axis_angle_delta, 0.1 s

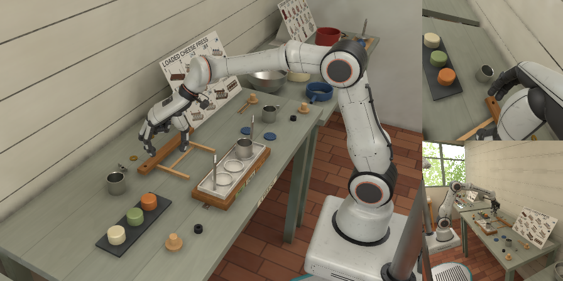R 694 59 969, -2 0 -100, 85 53 -2, 76, tips 22 18 177, 33 115 178, 9 115 178, -14 57 94, -31 55 84. Camera 95 1032 1772, 34 -75 -56, -91 -41 0

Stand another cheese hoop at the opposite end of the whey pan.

position: 3.9 3.7 -1.1; rotation: 0.13 -0.31 -0.94 2.7; gripper: 7.6; thumb: 0.0 0.0 0.0; index: 0.0 0.0 0.0; ring: 0.0 0.0 -0.1; little: 0.1 0.0 -0.1
